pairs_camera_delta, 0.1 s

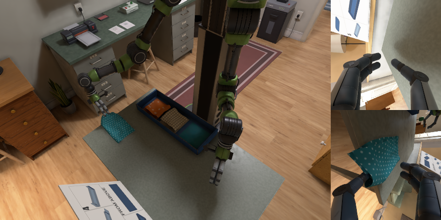R -357 28 1192, 57 82 -6, 27 -26 -93, 64, tips 0 -41 146, 12 40 147, -12 40 147. L 203 292 821, -34 92 -19, 23 28 93, 22, tips 0 20 146, 12 -19 147, -12 -19 147. Base. Camera 950, -7 -64 -77

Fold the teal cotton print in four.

R: position x=+4 y=-6 z=+4 rotation rx=+0.0 ry=-0.1 rz=-0.2 grip=+1 thumb thumb_x=+0 thumb_y=+0 thumb_z=+0 index index_x=+0 index_y=+0 index_z=+0 middle middle_x=+0 middle_y=+0 middle_z=+0 | L: position x=+0 y=+0 z=+0 grip=+1 thumb thumb_x=+0 thumb_y=+1 thumb_z=+0 index index_x=+0 index_y=-1 index_z=+0 middle middle_x=+0 middle_y=+0 middle_z=+0 | base forward=+0 left=+0 turn_left=+0.0
